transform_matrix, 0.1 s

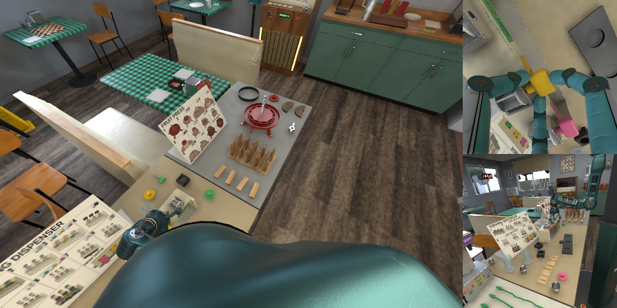R 353 142 149, 2 -7 -100, -91 42 -5, 33, tips 0 -24 152, 20 12 151, -23 13 151. Base. Head -25 55. Camera 96 -31 923, 52 -24 -82, -42 -91 0
matrix: -0.423 -0.906 0.023 0.353 -0.905 0.421 -0.067 0.142 0.051 -0.049 -0.998 0.149; gripper: 0.033; thumb: 0.000 -0.024 0.152; index: 0.020 0.012 0.151; middle: -0.023 0.013 0.151
base: 0.000 0.000 0.000
head: -0.438 0.959

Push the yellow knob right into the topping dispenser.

matrix: -0.422 -0.906 0.023 0.353 -0.905 0.420 -0.067 0.142 0.051 -0.049 -0.998 0.149; gripper: 0.014; thumb: 0.000 -0.021 0.150; index: 0.016 0.010 0.149; middle: -0.017 0.010 0.150
